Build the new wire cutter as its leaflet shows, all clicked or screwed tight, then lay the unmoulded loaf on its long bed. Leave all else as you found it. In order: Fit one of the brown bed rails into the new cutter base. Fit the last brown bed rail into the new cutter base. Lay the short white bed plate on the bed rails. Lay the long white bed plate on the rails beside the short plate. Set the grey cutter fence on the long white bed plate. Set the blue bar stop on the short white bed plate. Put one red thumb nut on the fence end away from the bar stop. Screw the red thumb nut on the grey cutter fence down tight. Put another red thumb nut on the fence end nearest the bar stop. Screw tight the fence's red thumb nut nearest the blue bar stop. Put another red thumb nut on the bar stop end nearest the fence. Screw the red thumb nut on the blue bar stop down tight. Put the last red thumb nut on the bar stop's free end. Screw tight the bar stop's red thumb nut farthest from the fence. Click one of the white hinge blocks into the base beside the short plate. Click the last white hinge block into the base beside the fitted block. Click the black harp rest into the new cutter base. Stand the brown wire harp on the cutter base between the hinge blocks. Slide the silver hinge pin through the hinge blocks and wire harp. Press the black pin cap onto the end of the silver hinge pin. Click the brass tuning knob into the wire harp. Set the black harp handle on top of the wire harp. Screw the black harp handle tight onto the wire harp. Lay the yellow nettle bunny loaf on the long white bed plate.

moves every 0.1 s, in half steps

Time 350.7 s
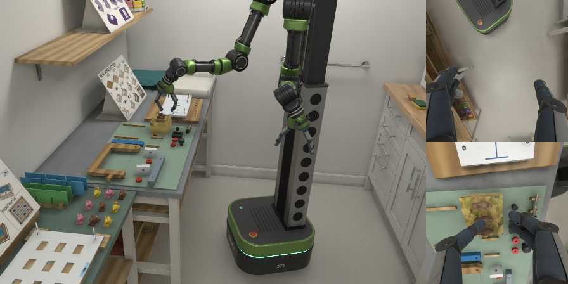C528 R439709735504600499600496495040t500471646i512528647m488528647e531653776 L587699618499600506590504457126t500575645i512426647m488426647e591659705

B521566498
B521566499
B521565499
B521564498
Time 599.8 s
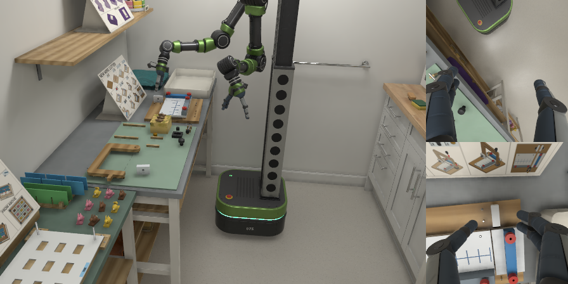C528 R415710827479597508504493600067t500457646i512542646m488541646e509646870 L529699712501600506574504433126t500575645i512426647m488426647e557659795

hold
R502498501 B500501500
B500504500
B499507500
B499511500
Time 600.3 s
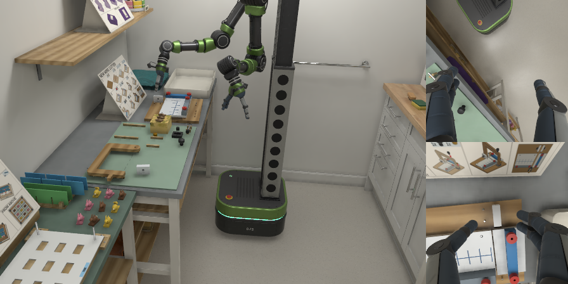C528 R415710826479597508504493600067t500457646i512542646m488541646e509646869 L529699711501600506574503433126t500575645i512426647m488426647e558659793

B499514500
B498518500
B498521500
B498525500
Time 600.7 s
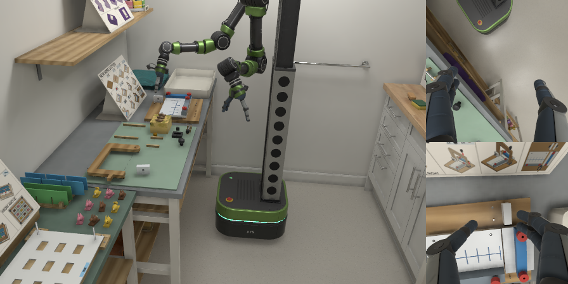C528 R416710818479597508504493600067t500457646i512542646m488541646e509646861 L529699703501600506574504433126t500575645i512426647m488426647e558659786

B497528501
B497531501
B497534500
B497538500
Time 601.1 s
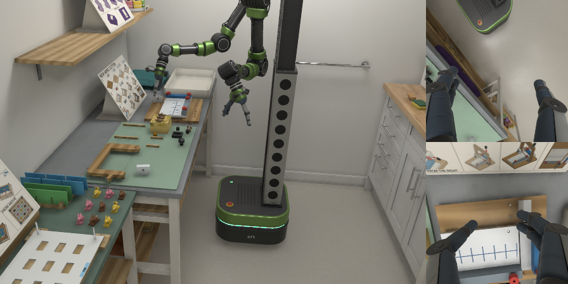C528 R416709804479597508504493600067t500457646i512542646m488541646e509646847 L530699690501600506574504433126t500575645i512426647m488426647e558659772

B496541500
B496543500
B495546501
R503498499 B495549501
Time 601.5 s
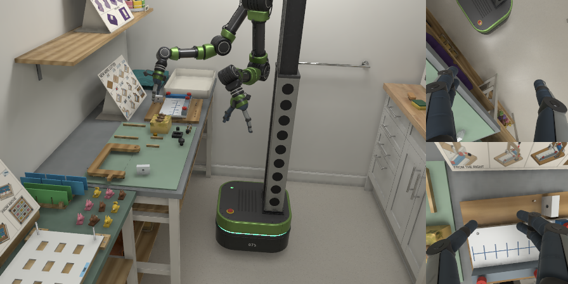C528 R416710785479597508504493600067t500457646i512542646m488541646e510646828 L530699671501600506574504433126t500575645i512426647m488426647e559659753

B495551500
B495553500
B495555501
B495558501
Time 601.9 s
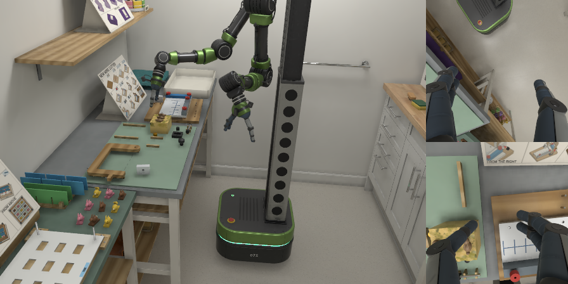C528 R417710761479597508504493600067t500457646i512542646m488541646e510646805 L531699647501600506574504433126t500575645i512426647m488426647e559659729

B495560500
B494561500
B494562501
B494564501
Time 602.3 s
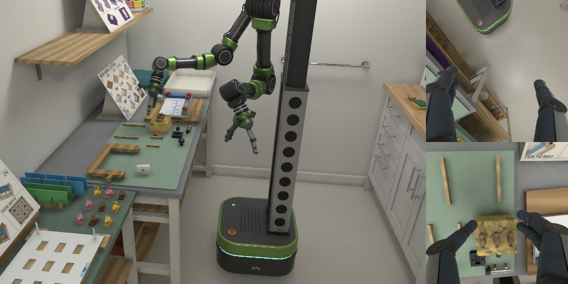C528 R418710734479597508504493600067t500457646i512542646m488541646e511646778 L532699620501600506574504433126t500575645i512426647m488426647e560659702

B494565500
B494566500
B494567501
B494568501
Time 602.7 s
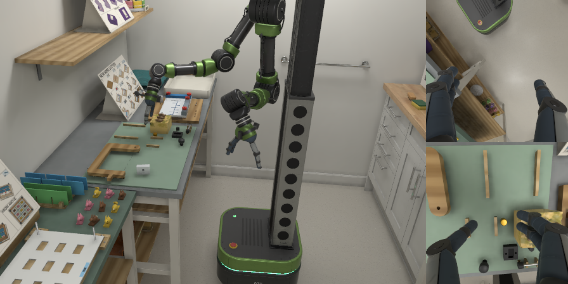C528 R419710704479597508504493600067t500457646i512542646m488541646e512646748 L533699591501600506574504433126t500575645i512426647m488426647e561659673

B493568501
B493568500
B494568500
B494567501
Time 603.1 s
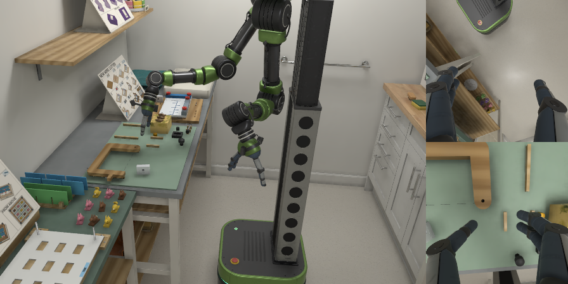C528 R420709674479597508504493600067t500457646i512542646m488541646e512646718 L534699560501600506574504433126t500575645i512426647m488426647e562659643

B494567501
B494567500
B494566500
B494565501
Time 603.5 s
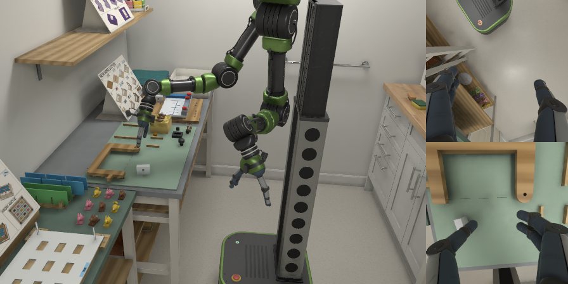C528 R420710644479597508503493600067t500457646i512542646m488541646e513646688 L535699531501600506574504433126t500575645i512426647m488426647e563659613

B494564501
B494562501
B494560500
B494559500
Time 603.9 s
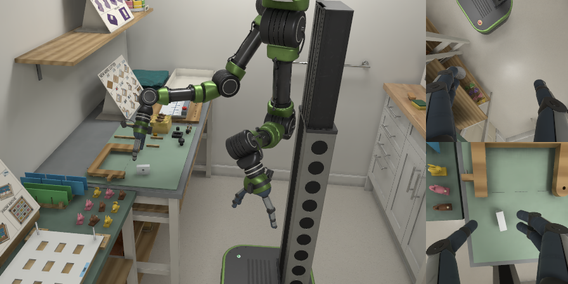C528 R422710616479597508503493600067t500457646i512542646m488541646e514646661 L537699503501600506575504433126t500575645i512426647m488426647e564659586

B494558500
B495556501
B495553501
B495550501
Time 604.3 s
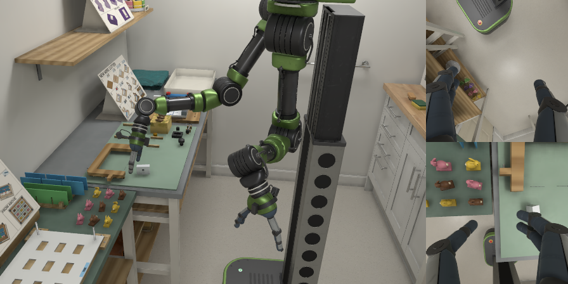C528 R423710591479597508503493600067t500457646i512542646m488541646e515646636 L538699478501600506575504434126t500575645i512426647m488426647e565659561

B496548500
B496546500
B496543500
B496540500
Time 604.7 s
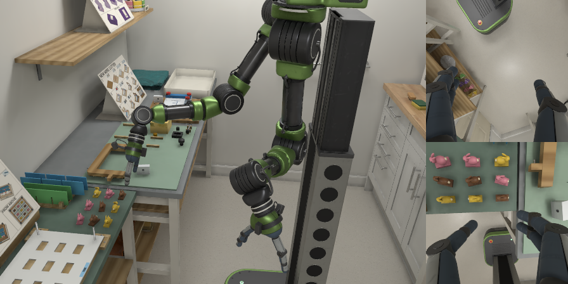C528 R423710570479597508503493600067t500457646i512542646m488541646e516646615 L538699458501600506575504434126t500575645i512426647m488426647e566658541

B497537500
B497534501
B497531501
B497528500
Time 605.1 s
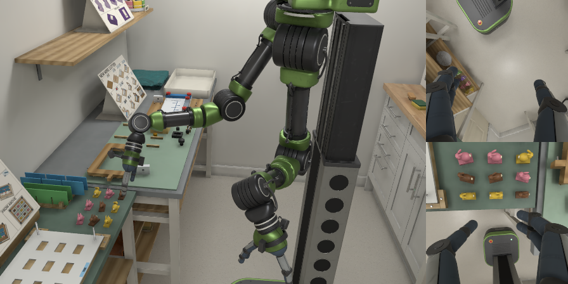C528 R424710555479597508503493600067t500457646i512542646m488541646e516646600 L539699442501600506575504434126t500575645i512426647m488426647e566658525

B498524500
B498520500
B498517500
B499514500
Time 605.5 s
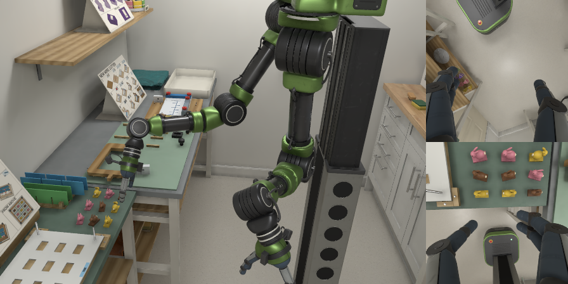C528 R424710545479597508503493600067t500457646i512542646m488541646e517646591 L540699433501600506575504434126t500575645i512426647m488426647e567658516

B499510500
B499506500
B500503500
hold
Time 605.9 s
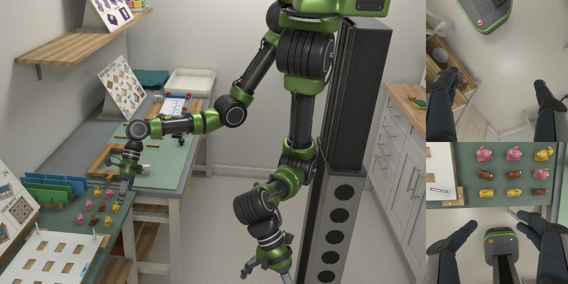C528 R424710542479597508503493600067t500457646i512542646m488541646e517646587 L540699429501600506575504434126t500575645i512426647m488426647e567658513

hold
hold
hold
hold
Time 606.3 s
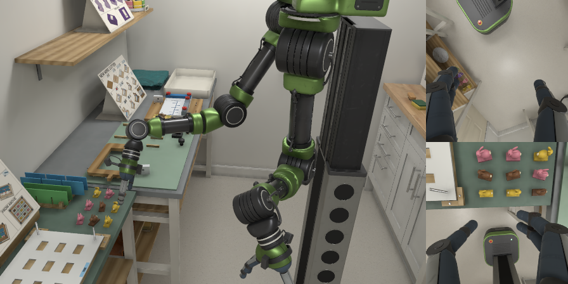C528 R424710542479597508503493600067t500457646i512542646m488541646e517646587 L540699430501600506575504434126t500575645i512426647m488426647e567659513

R502500526498512499500
R503504556496528498500
R501508593493546496500
R504512619491560495500
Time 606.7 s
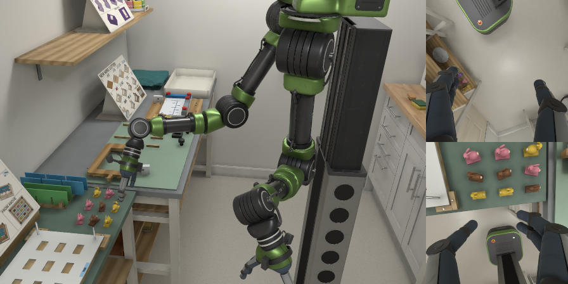C528 R424710549481598509516494599067t500457646i512542646m488541646e519648591 L540699430501600506575504434126t500575645i512426647m488426647e567659513

R502514639490570493500
R504516649490574493500
R504516653490578493500
R503516655489578494500
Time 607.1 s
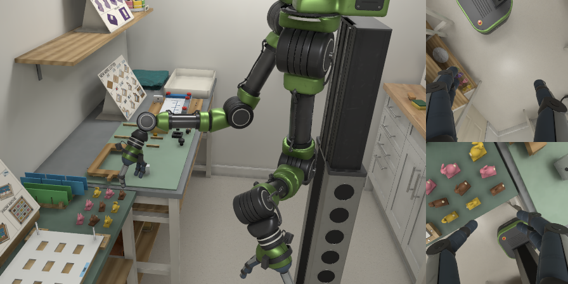C528 R425713573489599509554499584067t500457646i512542646m488541646e526652599 L540699430501600506575504434126t500575645i512426647m488426647e567659513

R503514655489578494500
R503516655490578493500
R503514655490578493500
R503516650490576493500
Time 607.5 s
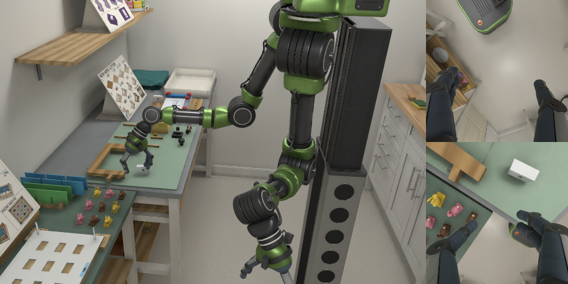C528 R426716599497600505586500551068t500457646i512542646m488541646e529654606 L540699430501600506575504434126t500575645i512426647m488426647e567659513

R503514632492568494500
R503510612494556495500
R502506582497542496500
R502504557498528499500
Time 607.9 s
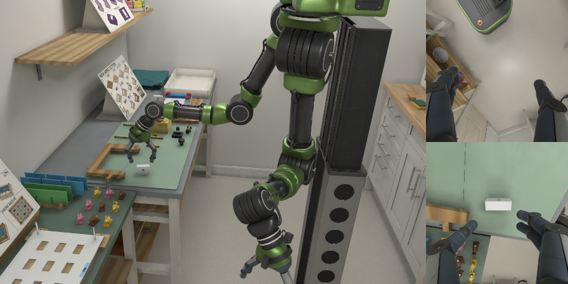C528 R426718619501600501598499518068t500457646i512542646m488542646e528654611 L540699430501600506575504434126t500575645i512426647m488426647e567659513

R502502530500516500500
hold
R503498504
hold
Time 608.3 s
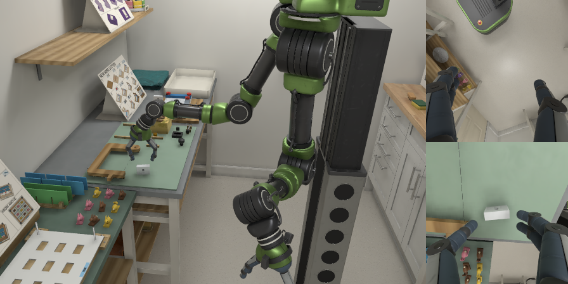C528 R426718623501600500599499511068t500457646i512542646m488541646e528653611 L540699430501600506575504434126t500575645i512426647m488426647e567659513

R502498501500500500500
hold
R503510499
R505528496
R505542496
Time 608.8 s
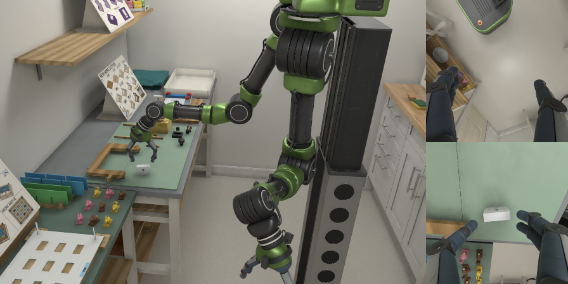C528 R426721623502600500599498511068t500457646i512542646m488541646e528653612 L540699430501600506575504434126t500575645i512426647m488426647e567659513

R505546496
R501540498
R501532498
R502522501
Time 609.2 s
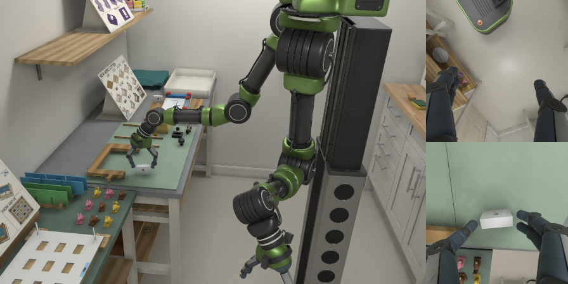C528 R426728623502600500599498511068t500457646i512542646m488542646e527653612 L540699430501600506575504434126t500575645i512426647m488426647e567659513

hold
hold
hold
Rt500505500i500495500m500495500
hold
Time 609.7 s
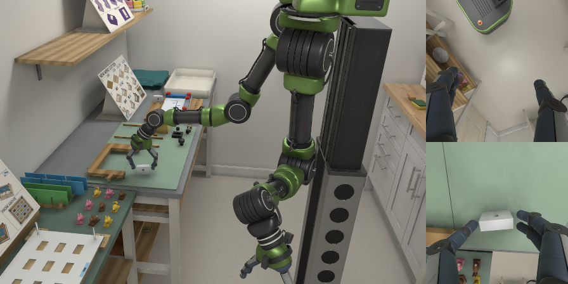C528 R427729623502600500599498511066t500458646i512541646m488541646e526653612 L540699430501600506575504434126t500575645i512426647m488426647e567659513

Rt500505500i500495500m500495500
Rt500505500i500495500m500495500
Rt500505500i500495500m500495500
Rt500505500i500495500m500495500
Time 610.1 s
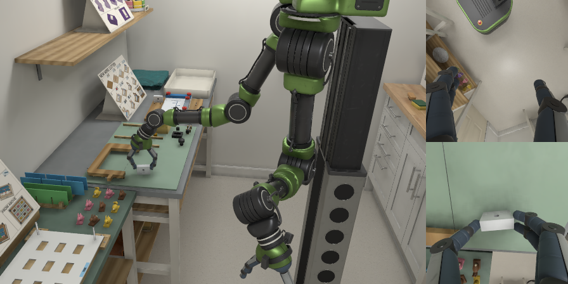C528 R427729623502600500599498511054t500464646i512535646m488535646e526653612 L540699430501600506575504434126t500575645i512426647m488426647e567659513

Rt500500499i500495500m500500501
Rt500507499m500495500
Rt500520495i500487497m500486497
Rt500531490i500478494m500477494
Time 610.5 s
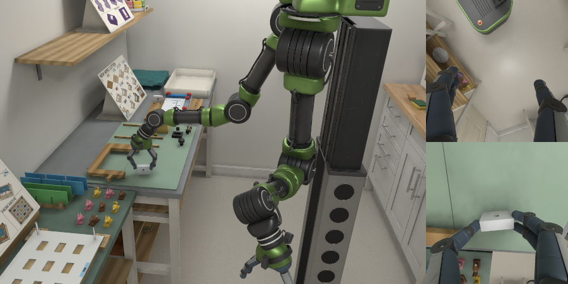C528 R427729623502600500599498511051t500466645i512533647m488534647e526653612 L540699430501600506575504434126t500575645i512426647m488426647e567659513

Rt500532489i500475493m500475493
Rt500532488i500474492m500473492
Rt500531489
hold
hold
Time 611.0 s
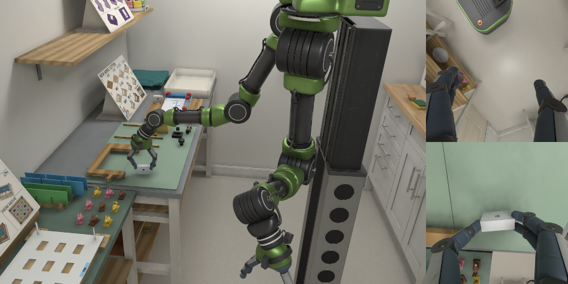C528 R427729623502600500599498511049t500468644i512533646m488534647e526653612 L540699430501600506575504434126t500575645i512426647m488426647e567659513

R503488499
R503476499
R503462499
R503450504
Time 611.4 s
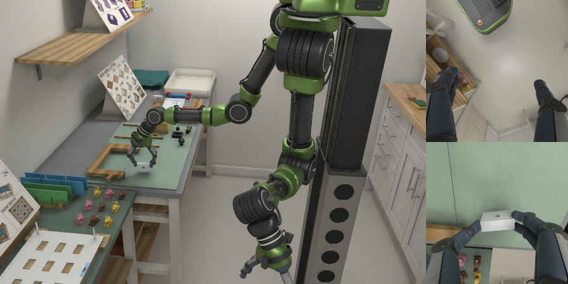C528 R427725623501600500599499511049t500468644i512533646m488534647e527653611 L540699430501600506575504434126t500575645i512426647m488426647e567659513

R505434521498504499500
R507422542498506499500
R509418556498508499500
R510422559500508500500
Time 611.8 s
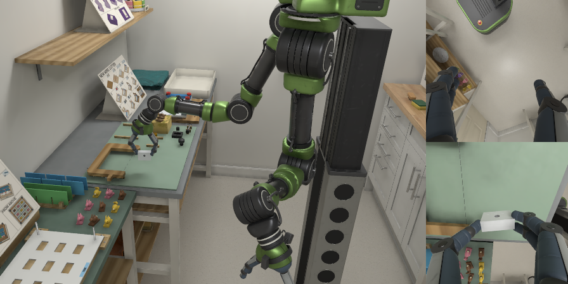C528 R428713629502600500600498508049t500468644i512533646m488534647e529654613 L540699430501600506575504434126t500575645i512426647m488426647e567659513

R510434550501508498500
R507450538501506498500
R504470522
R503484511500502500500
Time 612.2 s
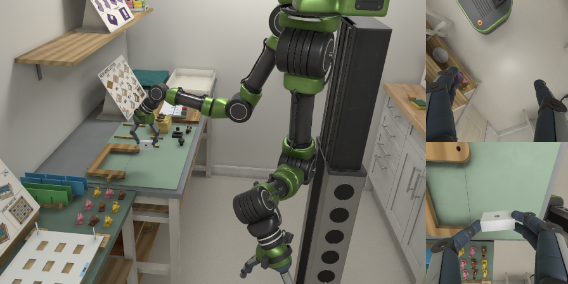C528 R429705635502600500600498505049t500468644i512533646m488534647e529653615 L540699430501600506575504434126t500575645i512426647m488426647e567659513

hold
hold
hold
hold
B501497500
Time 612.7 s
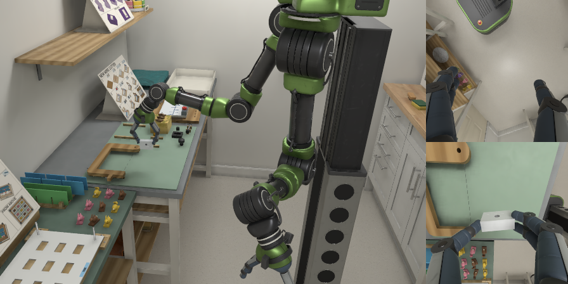C528 R429704636502600500600498504049t500468644i512533646m488534647e529653615 L540699430501600506575504434126t500575645i512426647m488426647e567659513

B501491500
B502485500
B503479500
B505473501
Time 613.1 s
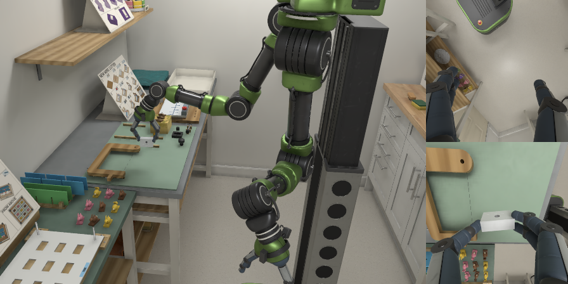C528 R428704642502600500600498504049t500468644i512533646m488534647e528653621 L539699437501600506575504434126t500575645i512426647m488426647e566659519

B506467501
R501500503 B506461500
B507456500
B508452501
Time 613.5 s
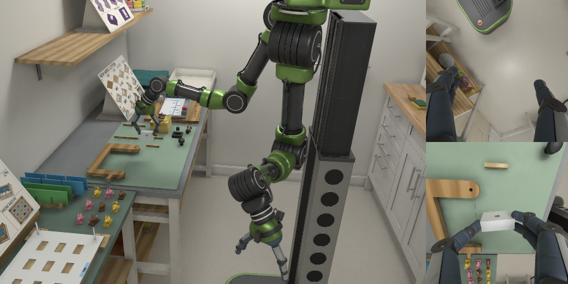C528 R426704660502600500600498505049t500468644i512533646m488534647e526653638 L537699455501600506575504434126t500575645i512426647m488426647e564659535

B509448501
B509444501
B509441501
B510438501
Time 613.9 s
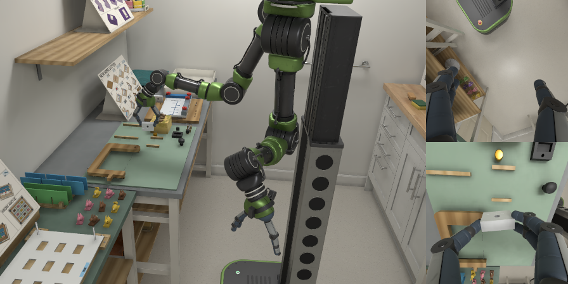C528 R423705685502600500600498505049t500468644i512533646m488534647e523653662 L535699480501600506575504434126t500575645i512426647m488426647e562659560

B511435501
B511433501
B511432501
B511431500
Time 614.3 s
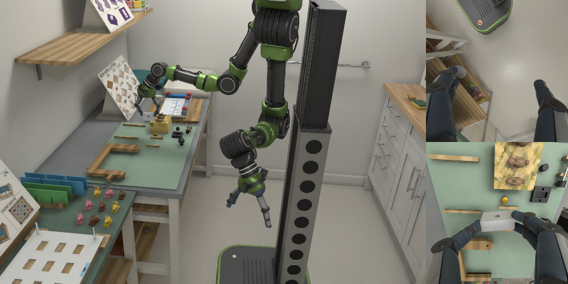C528 R419705715502600500600498505049t500468644i512533646m488534647e520653691 L532699510501600506575504434126t500575645i512426647m488426647e559659589

B511431500
B511431501
B511432501
B511433501
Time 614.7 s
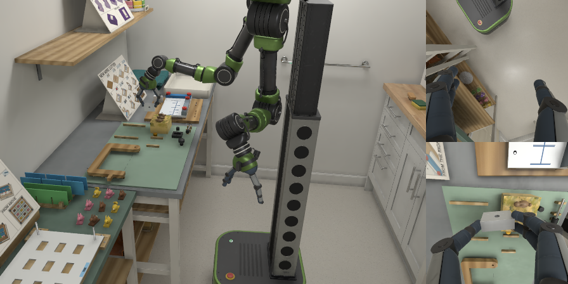C528 R415705745502600500600498505049t500468644i512533646m488534647e516653722 L528699541500600506575504434126t500575645i512426647m488426647e555659620

B511435501
B510438501
B510441501
B509445501
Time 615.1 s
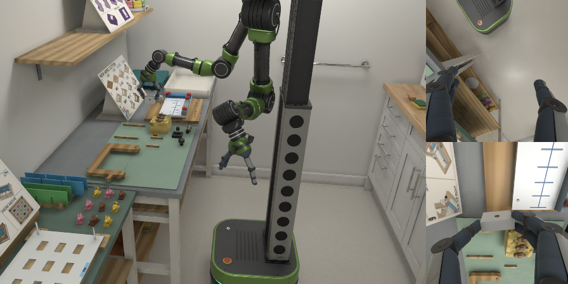C528 R412705772502600500600498506049t500468644i512533646m488534647e513653749 L525699568500600506576503435126t500575645i512426647m488426647e552659648

B508449501
B508453500
B507457500
B506462501
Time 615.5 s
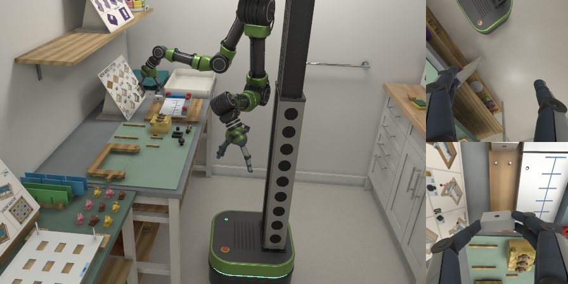C528 R409705792502600499600498506049t500468644i512533646m488534647e510653770 L523699588500600506576503435126t500575645i512426647m488426647e549659669

B505468501
B504474500
B503480500
B503486500
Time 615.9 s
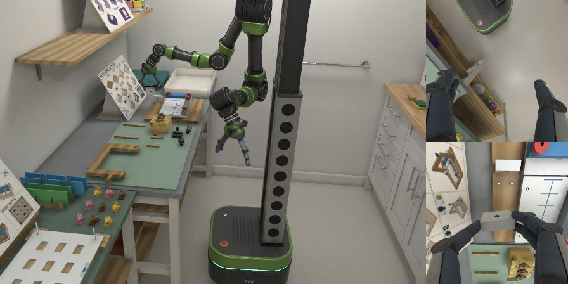C528 R408705803502600499600498506049t500468644i512533646m488534647e508653782 L522699599500600506576503435126t500575645i512426647m488426647e548659681

B502492500
hold
hold
hold
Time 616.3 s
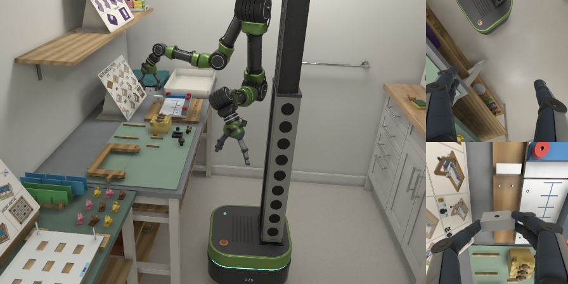C528 R408705803502600500600498506049t500468644i512533646m488534647e508653784 L522699600500600506576504435126t500575645i512426647m488426647e548659683

hold
hold
hold
R510516521500504500500
